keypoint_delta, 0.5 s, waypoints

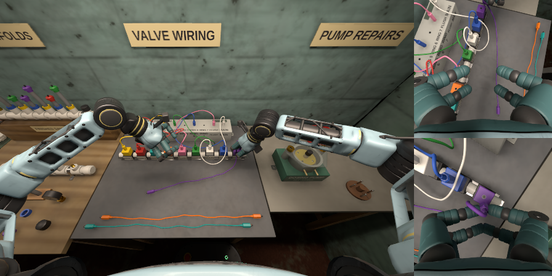R 156 505 366, -12 97 23, 87 -1 49, 5, tips 19 -9 106, 19 13 108, -19 4 109, -19 -4 109. L -117 398 309, 56 81 16, 26 1 -96, 37, tips 19 27 111, 19 -27 111, -19 -26 111, -19 27 111. Base. Head 0 49. Camera 588, 0 75 66, 100 0 0

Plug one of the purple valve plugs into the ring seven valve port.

R494513512506501503496500499t500515487i500478476m500476471r500524470 L500500500501501496499501505t500501500i500500500m500500500r500500500 B500500500
